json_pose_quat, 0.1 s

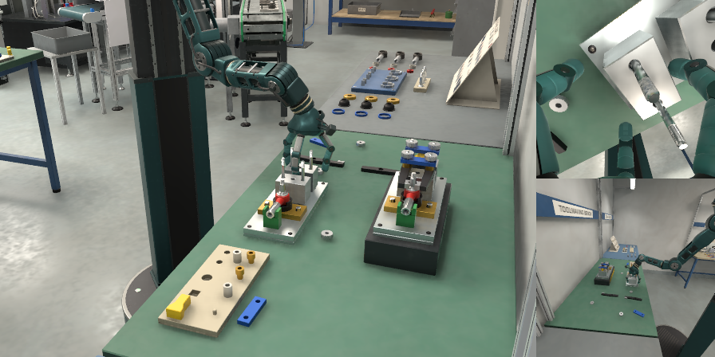R 500 206 69, 8 -10 -99, -26 -96 8, 100, tips 0 -57 153, 50 29 153, -52 30 152. Base. Camera 1752 -415 699, -83 35 -43, 39 92 -2
{"arm": {"position": [0.500, 0.206, 0.069], "rotation": [0.046, 0.990, -0.128, 0.048], "gripper": 0.100, "thumb": [0.000, -0.057, 0.153], "index": [0.050, 0.029, 0.153], "middle": [-0.052, 0.030, 0.152]}, "base": [0.000, 0.000, 0.000]}

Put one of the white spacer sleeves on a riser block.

{"arm": {"position": [0.500, 0.206, 0.070], "gripper": 0.099, "thumb": [0.000, -0.058, 0.153], "index": [0.051, 0.029, 0.153], "middle": [-0.050, 0.029, 0.152]}}
